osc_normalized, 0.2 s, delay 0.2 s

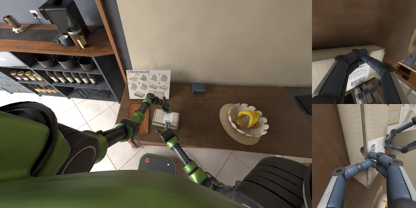R 417 -31 61, 80 0 -60, 60 -1 80, 0, tips 0 8 130, 12 18 146, -12 18 146. L 556 -31 78, -1 -53 -85, -2 -85 53, 0, tips 0 0 143, 12 -1 145, -12 0 145. Base. Camera 91 11 951, 51 9 -86, 18 -98 0

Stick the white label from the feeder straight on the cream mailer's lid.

[0.000, 0.000, 0.000, 0.000, 0.000, 0.000, 0.15, 0.000, 0.000, 0.000, 0.000, 0.000, 0.000, 0.000, -0.007, -0.001, 0.000, 0.000, 0.000, 0.000, 0.000, 0.000, 1.00, 0.000, 0.012, 0.012, 0.000, -0.012, 0.005, 0.000, -0.006, 0.006, 0.000, 0.000, 0.000]
